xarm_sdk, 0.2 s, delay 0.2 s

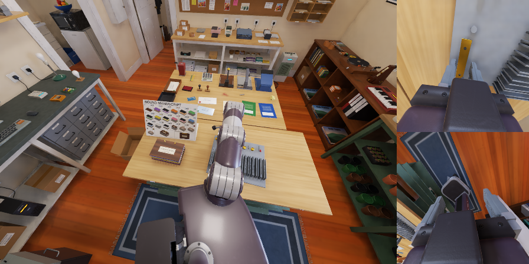R 255 -417 307, 1 -1 -100, -56 -83 0, 94. L 253 621 37, 0 0 -100, -40 -92 0, 34. Base. Head 80 53. Camera -46 74 921, 10 59 -80, 99 -17 0
right.set_servo_cartesian([255.0, -417.5, 306.7, 179.9, -0.6, -33.9])
right.set_gripper_position(850)
left.set_servo_cartesian([253.3, 621.2, 37.2, 179.9, -0.2, -23.6])
left.set_gripper_position(311)
base.move(0.0, 0.0, 0.0)
head.move(80.1, 53.4)

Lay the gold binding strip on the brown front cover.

right.set_servo_cartesian([255.1, -417.3, 306.8, 179.9, -0.7, -34.0])
left.set_servo_cartesian([252.6, 621.1, 23.7, 180.0, -0.2, -23.6])
